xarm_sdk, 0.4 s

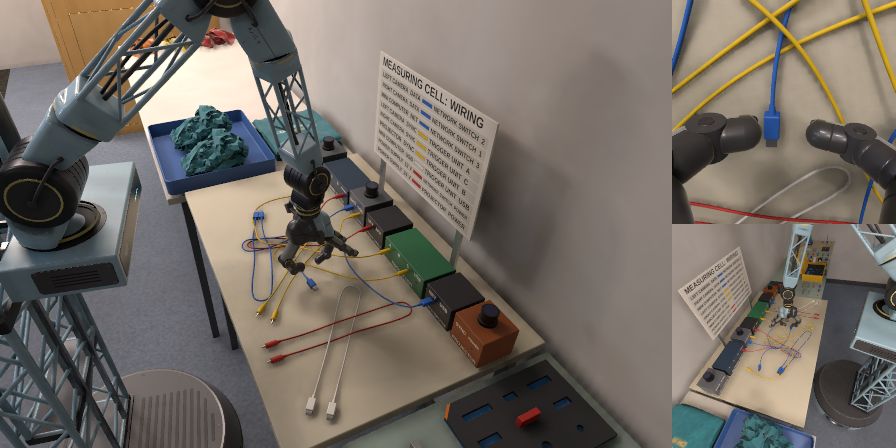R 566 64 49, 0 0 -100, 94 34 0, 32, tips 0 -29 158, 30 125 157, 0 26 160, -30 122 159. Base. Camera 413 -843 909, 19 76 -62, 97 -23 1
arm.set_servo_cartesian([565.8, 63.6, 48.8, 180.0, -0.2, 109.9])
arm.set_gripper_position(176)
arm.move_thumb(0.0, -28.6, 157.9)
arm.move_index(30.3, 124.9, 156.7)
arm.move_middle(0.0, 26.4, 160.4)
arm.move_ring(-30.3, 122.0, 159.4)
base.move(0.0, 0.0, 0.0)

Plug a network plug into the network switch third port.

arm.set_servo_cartesian([564.2, 61.5, 37.9, 179.5, -0.1, 109.9])
arm.set_gripper_position(115)
arm.move_thumb(0.0, -21.3, 157.9)
arm.move_index(30.3, 124.0, 157.3)
arm.move_middle(0.0, 21.3, 160.4)
arm.move_ring(-30.3, 125.6, 155.9)
